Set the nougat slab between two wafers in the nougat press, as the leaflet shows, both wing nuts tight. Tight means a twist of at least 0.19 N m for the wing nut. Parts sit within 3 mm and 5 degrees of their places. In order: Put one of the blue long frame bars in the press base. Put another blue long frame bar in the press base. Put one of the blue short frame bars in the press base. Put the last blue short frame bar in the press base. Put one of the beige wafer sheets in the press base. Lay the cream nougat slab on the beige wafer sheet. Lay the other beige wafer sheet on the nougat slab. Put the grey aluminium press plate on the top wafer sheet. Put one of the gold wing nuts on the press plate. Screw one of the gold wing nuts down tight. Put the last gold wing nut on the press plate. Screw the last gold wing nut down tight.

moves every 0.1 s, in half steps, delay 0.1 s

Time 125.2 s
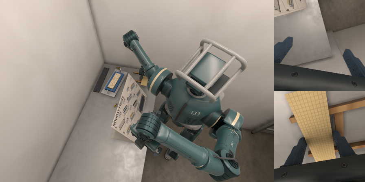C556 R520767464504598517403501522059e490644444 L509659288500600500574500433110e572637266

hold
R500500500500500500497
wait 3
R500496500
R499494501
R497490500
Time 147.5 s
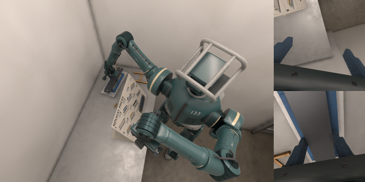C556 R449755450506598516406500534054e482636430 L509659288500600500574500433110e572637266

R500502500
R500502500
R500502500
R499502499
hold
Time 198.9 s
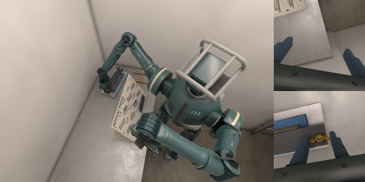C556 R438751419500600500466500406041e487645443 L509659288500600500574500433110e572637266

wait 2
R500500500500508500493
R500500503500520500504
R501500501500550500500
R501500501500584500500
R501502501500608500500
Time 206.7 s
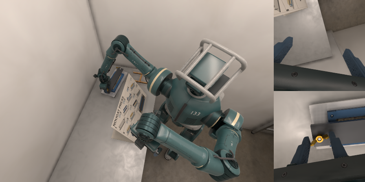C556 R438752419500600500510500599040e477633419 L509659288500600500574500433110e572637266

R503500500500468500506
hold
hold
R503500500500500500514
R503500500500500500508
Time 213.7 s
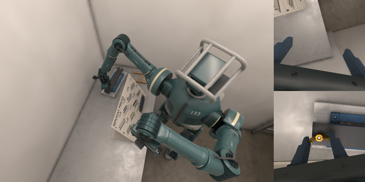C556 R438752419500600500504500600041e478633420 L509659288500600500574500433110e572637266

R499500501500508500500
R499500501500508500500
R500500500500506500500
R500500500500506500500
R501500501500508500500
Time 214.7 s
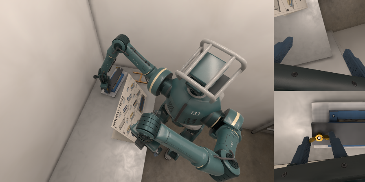C556 R438752419500600500514500599041e477633419 L509659288500600500574500433110e572637266

R499500501500508500500
R499500501500508500500
R500500503500508500500
R499500501500506500500
R499500501500506500500
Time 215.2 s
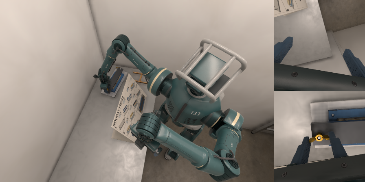C556 R438752419500600500519500598041e477633418 L509659288500600500574500433110e572637266

R499500501500508500500
R501500501500508500500
R501500501500508500500
R501500501500508500500
R499500501500508500500
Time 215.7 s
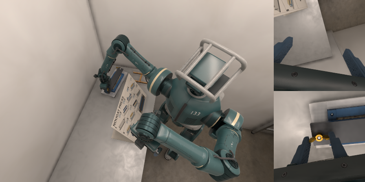C556 R438752419500600500524500597041e477633417 L509659288500600500574500433110e572637266

R499500501500506500500
R499498501500506500500
R500498503500508500500
R500498503500508500500
R500498503500508500500
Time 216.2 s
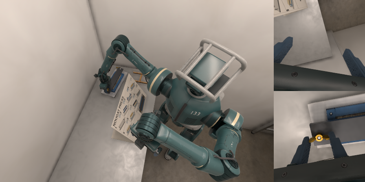C556 R438752419500600500529500596041e477633417 L509659288500600500574500433110e572637266

R500498503500508500500
hold
R500498503501506501500
R500498503501508501500
R501500501500508500500
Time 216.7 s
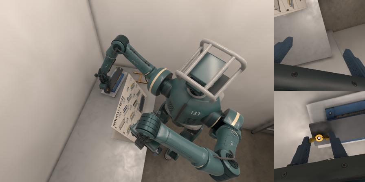C556 R438752419500600500534500594041e477632416 L509659288500600500574500433110e572637266

R500500500500508500500
hold
hold
R501500501500506500500
R501498501500510500500
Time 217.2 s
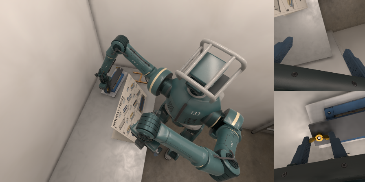C556 R438752419500600500537500593041e476632416 L509659288500600500574500433110e572637266

R500500500501510499500
R500500500501510499500
R500500500500512500500
R500498500500512500500
R501498501500512500500
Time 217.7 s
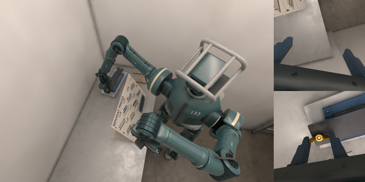C556 R438752418500600500545500589041e476632415 L509659288500600500574500433110e572637266

R501498501500510500500
R501498501500508500500
hold
hold
hold
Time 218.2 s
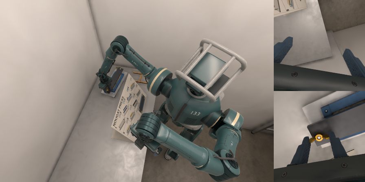C556 R438752418500600500550500587041e476632414 L509659288500600500574500433110e572637266

hold
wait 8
R500498503500500500514
hold
hold
hold
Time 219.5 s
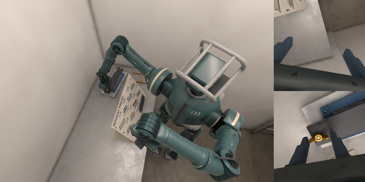C556 R439752419500600500550500586054e476632414 L509659288500600500574500433110e572637266

hold
R499498499
R499492499
R499484501
R500478503
R500474506
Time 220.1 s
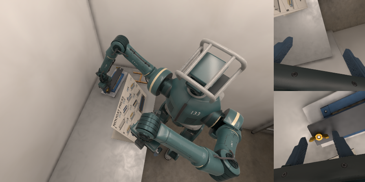C556 R438750419500600500550500586055e478630414 L509659288500600500574500433110e572637266

R503474508
R502482507
R502492504
hold
R500500500
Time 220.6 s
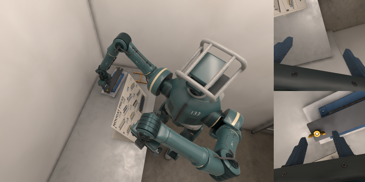C556 R439745420500600500550500586055e480628415 L509659288500600500574500433110e572637266

hold
R500500506500494500500
R504500514500488497500
R506500524500480497500
R507498531500472497500
R508496536498468496500
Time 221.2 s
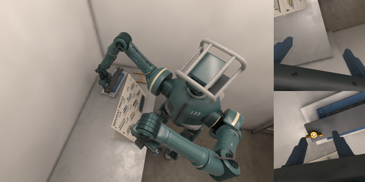C556 R439745424502600500541499591055e481628419 L509659288500600500574500433110e572637266

R511494542500464494500
R512498543500464494500
R512500543498464496500
R510500543498464496500
R508496545501462496500
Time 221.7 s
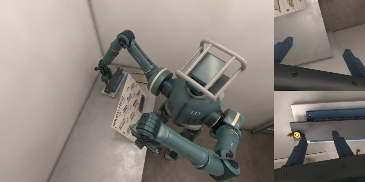C556 R442744434506600500510500600055e485631428 L509659288500600500574500433110e572637266

R508496542501462496500
R509498541500464497500
R511500545500464497500
R511500547500464497500
R511500545501464499500
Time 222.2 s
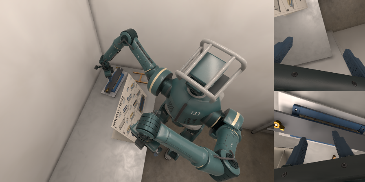C556 R444744446508600502476500597055e489633435 L509659288500600500574500433110e572637266

R510500543501464499500
R510500543503464497500
R510500543504464496500
R510500543505464497500
R508500545505464497500
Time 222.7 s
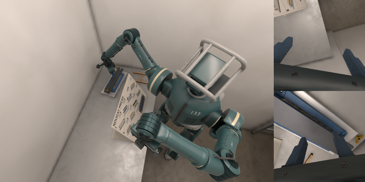C556 R447744457510599507446499584055e492635439 L509659288500600500574500433110e572637266

R508502545507464495500
R508502545505464494500
R510504546505464494500
R509506548505464494500
R509506548505464494500
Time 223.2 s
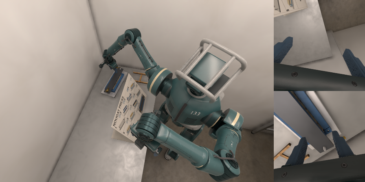C556 R449745470510598516420499560055e493638443 L509659288500600500574500433110e572637266

R509504548505466494500
R509504550505466494500
R510508552507464495500
R508514555508464497500
R509522556507466498500
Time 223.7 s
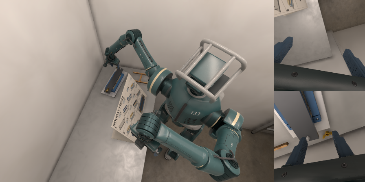C556 R451746482509597523406500534055e495641446 L509659288500600500574500433110e572637266

R509532553504472498500
R509540548503478500500
R505538534501486501500
R503530521500492500500
R502518510
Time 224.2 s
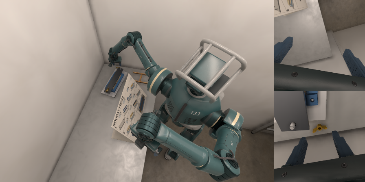C556 R453755494504596527401500514055e495649451 L509659288500600500574500433110e572637266

hold
R500502500
hold
R500500500500500500497
R500502500501500501507
R500506503
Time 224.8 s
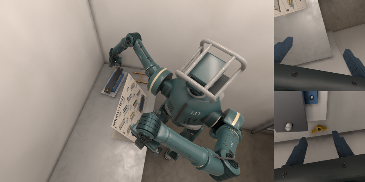C556 R453757495504596527401500513052e494650451 L509659288500600500574500433110e572637266

R500514503500498500500
R500518506499496501500
R502522507
R503522508500498500500
R503524508
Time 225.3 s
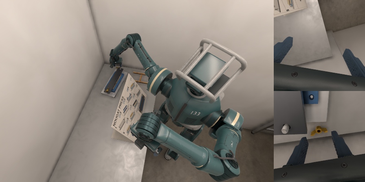C556 R453761496503596527401499512052e493653452 L509659288500600500574500433110e572637266

R501526508
R501524508
R499520504
R499512504
R501508501
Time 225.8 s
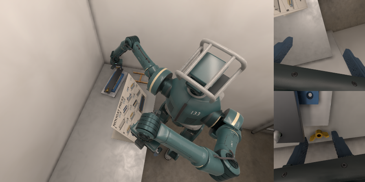C556 R453767498503596527401500511052e491658452 L509659288500600500574500433110e572637266

R501504501
hold
hold
R500500500500500500495
hold
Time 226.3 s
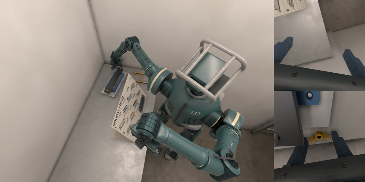C556 R454767498503596527401500511047e491658452 L509659288500600500574500433110e572637266

R500500500500500500492
hold
R499500499500500500492
hold
R500500500
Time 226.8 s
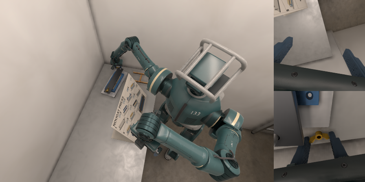C556 R454767498503596527401500511041e491658452 L509659288500600500574500433110e572637266

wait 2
R500488500
R500474500
R499458499
R498448496500498500500
R502442491500492500500
